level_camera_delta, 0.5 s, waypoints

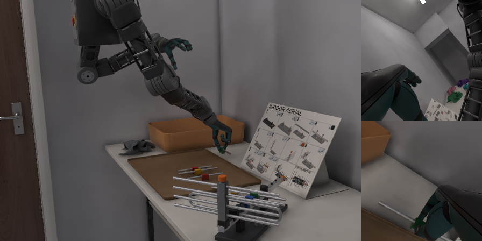R 166 519 1940, 0 100 0, 97 0 26, 3, tips 14 33 124, 16 58 125, 7 44 67, -10 41 59. L -7 119 1974, 42 71 -57, -42 70 57, 96, tips 15 12 123, 21 -106 124, 4 -106 125, -13 -107 122. Base. Camera 579, -1 20 98, 100 4 0

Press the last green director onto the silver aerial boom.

R461426393500547500497t504521493i503482493m500500497r500502497 L499501500
